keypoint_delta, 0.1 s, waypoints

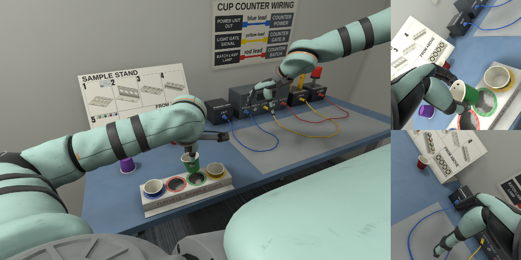R 211 281 607, 0 100 1, -61 -1 79, 81, tips 12 -11 103, 18 88 105, 3 89 106. L -25 345 427, 0 100 0, 13 0 -99, 38, tips 12 -12 104, 18 -63 105, 4 -63 106. Base. Camera 444, -2 51 86, 100 4 0

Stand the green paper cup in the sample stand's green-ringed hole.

R518496514500500500500500500t500500501i500501500m500501500 L513506491501500502503500494t501498501i500502500m500500500 B500500500
